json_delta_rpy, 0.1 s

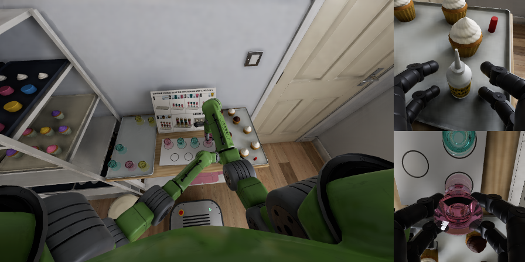R 519 -123 123, 1 -3 -100, 100 -1 1, 30, tips 18 -25 145, 18 21 145, -18 18 146, -18 -20 145. L 411 -264 34, 23 -79 -57, -97 -24 -7, 51, tips 19 33 147, 18 -34 147, -18 -34 147, -18 34 146. Base. Camera 104 -8 824, 54 -5 -84, -9 -100 0

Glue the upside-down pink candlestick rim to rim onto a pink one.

{"right": {"position": {"x": -0.3, "y": 0.2, "z": 1.0}, "grip": 0.12}}
